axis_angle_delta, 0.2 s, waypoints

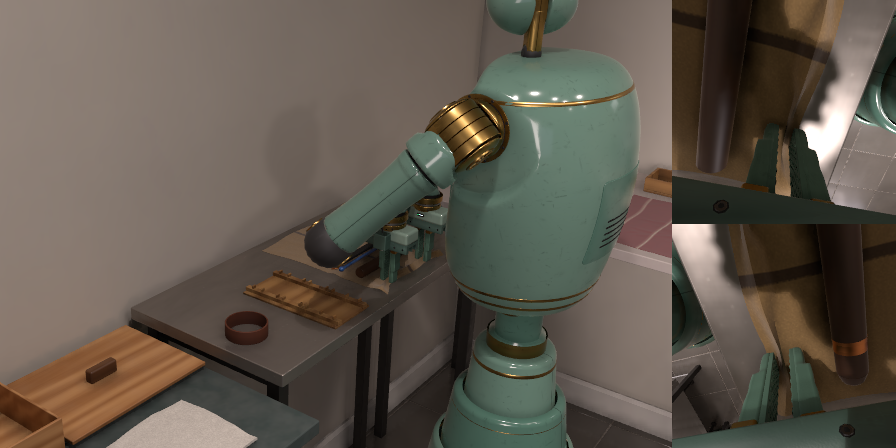R 284 -76 873, 0 0 -100, 100 -1 0, 12. L 285 65 873, 0 0 -100, -100 1 0, 12. Base. Camera -624 1520 1728, 54 -74 -40, -80 -60 3

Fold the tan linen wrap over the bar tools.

right position: 0.5 -0.1 -0.3; rotation: -0.61 -0.78 -0.12 0.1; gripper: 0.8
left position: 0.5 0.0 -0.4; rotation: 0.22 -0.32 -0.92 0.2; gripper: 0.8
base: 0.0 0.0 0.0
